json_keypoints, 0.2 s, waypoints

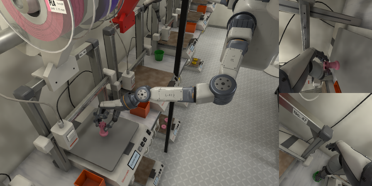R 528 -52 270, 0 0 -100, 100 0 0, 96, tips 15 -12 123, 21 106 124, 4 106 125, -13 107 122, -28 104 102. L 458 607 81, 19 65 -73, -98 15 -12, 23, tips 14 -27 125, 24 -66 126, 6 -64 125, -10 -40 58, -21 -40 52. Camera 110 978 682, 33 -67 -67, -91 -42 -2
{"right": {"points": [528.4, -52.3, 389.7, 470.4, -52.3, 269.7, 586.4, -52.2, 269.7], "thumb": [14.9, -11.9, 123.1], "index": [21.1, 105.6, 124.2], "middle": [3.9, 106.2, 125.3], "ring": [-12.6, 106.7, 121.6], "little": [-28.1, 104.4, 102.2]}, "left": {"points": [434.8, 529.0, 169.3, 437.1, 610.2, 78.4, 479.4, 603.6, 83.8], "thumb": [13.8, -27.2, 124.6], "index": [24.3, -66.4, 126.0], "middle": [6.3, -64.1, 124.8], "ring": [-9.6, -40.2, 58.0], "little": [-21.1, -40.1, 52.4]}}

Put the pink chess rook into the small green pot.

{"right": {"points": [528.4, -52.2, 389.7, 470.3, -52.1, 269.7, 586.3, -52.1, 269.6]}, "left": {"points": [433.0, 523.5, 170.3, 444.0, 603.5, 80.4, 471.5, 598.7, 83.9], "thumb": [16.4, -43.0, 120.6], "index": [22.7, -56.5, 123.5], "middle": [6.1, -59.7, 123.3], "ring": [-9.5, -41.0, 56.8], "little": [-21.1, -40.9, 51.9]}}
